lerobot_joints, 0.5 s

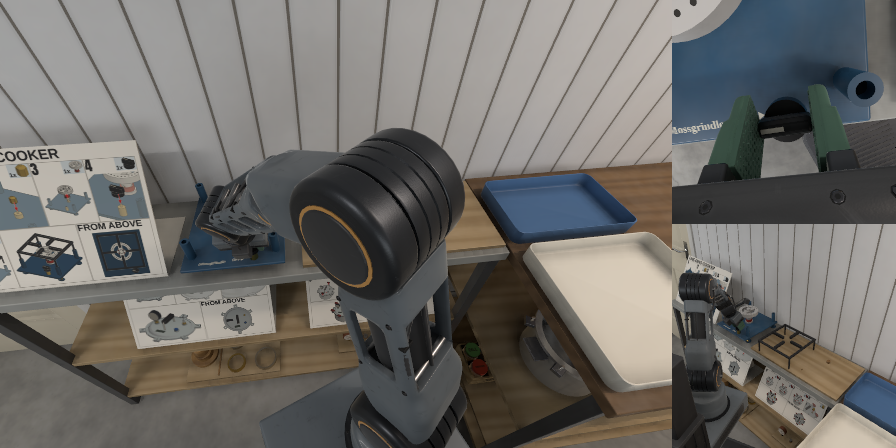R joints -20 10 121 -32 33 64, 483 100 886, 42 -15 -90, -34 -94 0, 35. Torso joints 380. Base. Head -27 47. Camera 11 130 1407, 61 -31 -73, -45 -89 0
{"j1.pos": -20.4, "j2.pos": 9.6, "j3.pos": 121.0, "j4.pos": -31.5, "j5.pos": 32.7, "j6.pos": 64.4, "grip.pos": 37, "t1.pos": 379.7, "forward.pos": 0.0, "left.pos": 0.0, "turn_left.pos": 0.0, "pan.pos": -27.0, "tilt.pos": 46.9}

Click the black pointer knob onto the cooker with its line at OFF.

{"j1.pos": -20.3, "j2.pos": 9.5, "j3.pos": 120.7, "j4.pos": -30.9, "j5.pos": 33.0, "j6.pos": 63.9, "grip.pos": 50, "t1.pos": 379.9, "forward.pos": 0.0, "left.pos": 0.0, "turn_left.pos": 0.0, "pan.pos": -27.0, "tilt.pos": 46.9}
